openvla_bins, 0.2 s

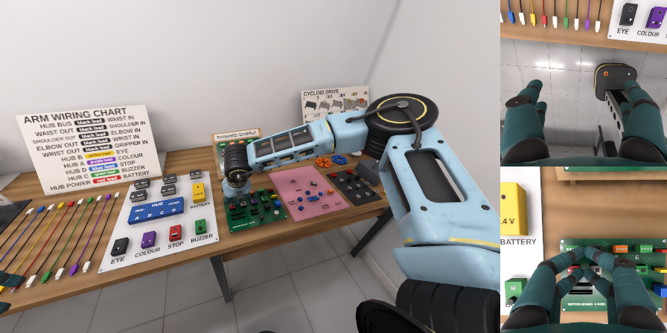R -50 105 581, -10 52 85, 96 -18 22, 0, tips 19 -5 131, 19 8 131, -19 6 131, -19 -6 131. L -435 208 235, 0 77 63, 94 -22 27, 112, tips 19 66 131, 19 -66 131, -19 -66 131, -19 66 131. Base. Camera 1302, 0 -77 -63

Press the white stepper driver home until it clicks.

135 128 131 113 131 125 0 128 127 128 128 128 128 128 128 128 128 128 128 128 128 128 128 128 128 255 128 128 128 128 128 128 128 128 128 128 128 128 128 128 128
